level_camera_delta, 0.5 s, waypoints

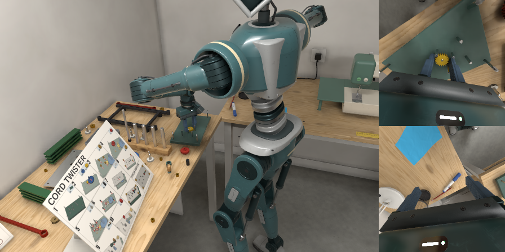R 273 719 1469, 0 100 0, -68 0 -73, 110. L -57 837 1258, 0 100 0, -87 0 -49, 36. Base. Camera 869, -4 55 83, 100 7 0

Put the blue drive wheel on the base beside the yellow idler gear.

R500500500 L494440497500498500500
